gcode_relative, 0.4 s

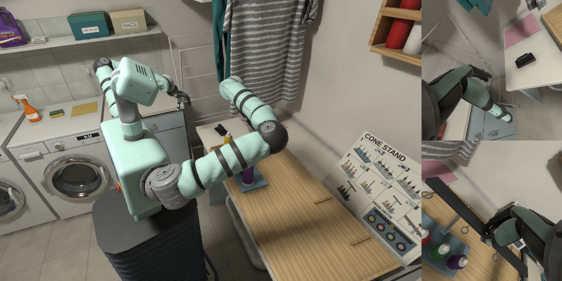R 487 -45 333, -1 0 -100, 97 -24 -1, 16, tips 14 25 104, 20 54 106, 6 54 105. L 382 443 227, 0 0 -100, -94 -34 1, 81, tips 13 10 103, 18 -89 104, 3 -90 105. Base. Camera -52 -673 861, 38 70 -60, 86 -51 -6

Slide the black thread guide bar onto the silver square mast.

T1 G91 G1 X41.0 Y52.7 Z13.4 A0.0 B0.0 C0.0 S1.9
T1 M100 (thumb) -1.3 -0.6 0.8
T1 M100 (index) 0.1 -1.0 -0.3
T2 G91 G1 X0.1 Y0.4 Z-0.2
